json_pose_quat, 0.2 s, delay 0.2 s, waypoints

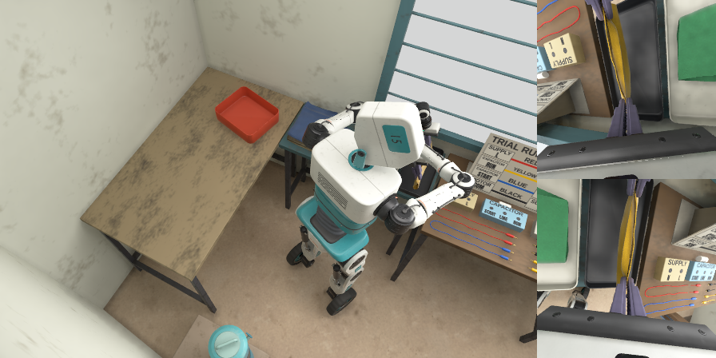R 452 -74 914, 19 -35 -92, 39 -83 40, 4. L 611 14 913, 17 -32 -93, -39 85 -36, 3. Base. Camera -673 -509 2596, 28 44 -85, 80 -59 -4
{"right": {"position": [0.452, -0.074, 0.914], "rotation": [0.195, 0.955, 0.216, 0.053], "gripper": 0.004}, "left": {"position": [0.611, 0.014, 0.913], "rotation": [0.048, -0.212, 0.960, -0.177], "gripper": 0.003}, "base": [0.000, 0.000, 0.000]}

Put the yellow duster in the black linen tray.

{"right": {"position": [0.458, -0.079, 0.886], "rotation": [0.235, 0.945, 0.220, 0.066]}, "left": {"position": [0.617, 0.010, 0.883], "rotation": [0.063, -0.217, 0.949, -0.217], "gripper": 0.004}, "base": [-0.001, 0.000, 0.000]}
